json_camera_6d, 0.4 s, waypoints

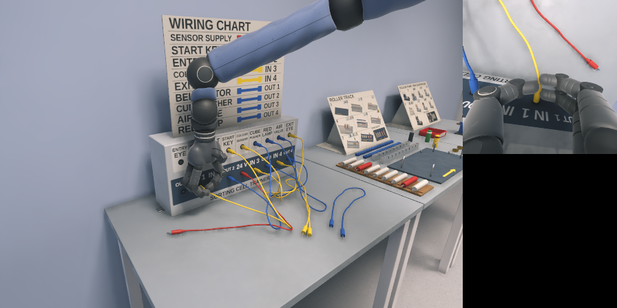R -81 120 863, -3 92 40, -73 25 -63, 0, tips 0 -13 159, 15 7 160, -15 11 161. Base. Camera 493, -1 -93 -36
{"arm": {"position": [-0.081, 0.120, 0.863], "rotation": [0.682, 0.308, -0.663, -0.731, 0.255, -0.633], "gripper": 0.000, "thumb": [0.000, -0.013, 0.159], "index": [0.015, 0.007, 0.160], "middle": [-0.015, 0.011, 0.161]}, "base": [0.000, 0.000, 0.000]}

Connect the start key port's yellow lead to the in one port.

{"arm": {"position": [-0.087, 0.115, 0.870], "rotation": [0.674, 0.308, -0.671, -0.738, 0.247, -0.628], "gripper": 0.000, "thumb": [0.000, -0.010, 0.157], "index": [0.015, 0.006, 0.158], "middle": [-0.015, 0.006, 0.159]}, "base": [0.000, 0.000, 0.000]}
